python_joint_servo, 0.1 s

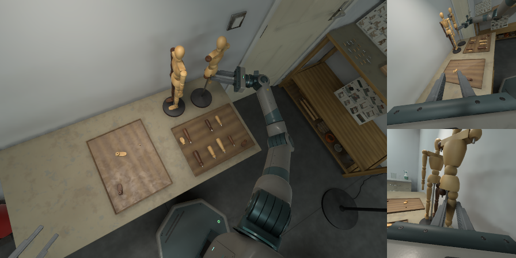R joints 164 125 -137 67 -41 70 -85, 489 -734 217, 89 46 1, 46 -89 1, 29. L joints 53 51 -34 109 -68 67 -55, 593 158 325, 14 -88 -45, -96 -1 -28, 38. Torso joints 739. Base. Camera 352 -104 1028, 7 -37 -93, -84 -53 14
right.servo_j([2.856, 2.187, -2.389, 1.173, -0.716, 1.229, -1.489])
right.gripper.move(0.029)
left.servo_j([0.921, 0.898, -0.602, 1.895, -1.188, 1.169, -0.957])
left.gripper.move(0.038)
torso.move(0.739)
base.move(0.000, 0.000, 0.000)

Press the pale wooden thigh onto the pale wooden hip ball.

right.servo_j([2.860, 2.190, -2.392, 1.169, -0.715, 1.231, -1.494])
right.gripper.move(0.027)
